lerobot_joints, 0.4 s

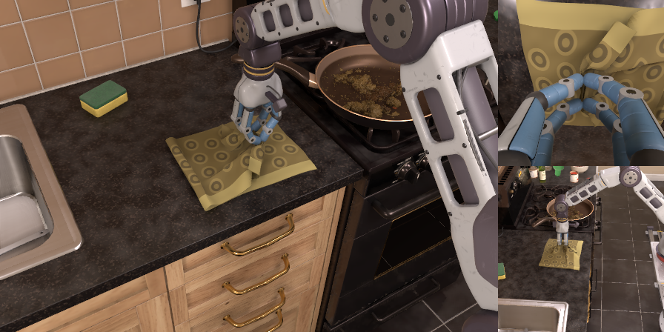R joints -2 38 86 0 56 -89, 911 23 62, 0 0 -100, -3 100 0, 0, tips 18 -3 147, 18 11 146, -18 9 146, -18 -5 146. Torso joints 403. Base. Camera 196 469 772, 62 -37 -69, -50 -87 2
{"j1.pos": -2.2, "j2.pos": 38.0, "j3.pos": 86.1, "j4.pos": -0.3, "j5.pos": 55.8, "j6.pos": -89.2, "grip.pos": 0, "thumb_x.pos": 18.0, "thumb_y.pos": -3.4, "thumb_z.pos": 146.7, "index_x.pos": 18.4, "index_y.pos": 10.5, "index_z.pos": 146.4, "middle_x.pos": -18.4, "middle_y.pos": 8.9, "middle_z.pos": 146.2, "ring_x.pos": -18.4, "ring_y.pos": -5.3, "ring_z.pos": 146.1, "t1.pos": 402.6, "forward.pos": 0.0, "left.pos": 0.0, "turn_left.pos": 0.0}

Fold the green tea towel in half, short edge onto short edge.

{"j1.pos": 0.3, "j2.pos": 39.3, "j3.pos": 88.0, "j4.pos": -0.3, "j5.pos": 52.7, "j6.pos": -90.2, "grip.pos": 0, "thumb_x.pos": 18.2, "thumb_y.pos": 29.0, "thumb_z.pos": 123.2, "index_x.pos": 18.4, "index_y.pos": -34.3, "index_z.pos": 113.5, "middle_x.pos": -18.4, "middle_y.pos": -34.2, "middle_z.pos": 113.4, "ring_x.pos": -18.4, "ring_y.pos": 37.6, "ring_z.pos": 111.2, "t1.pos": 402.6, "forward.pos": 0.0, "left.pos": -0.2, "turn_left.pos": 0.0}
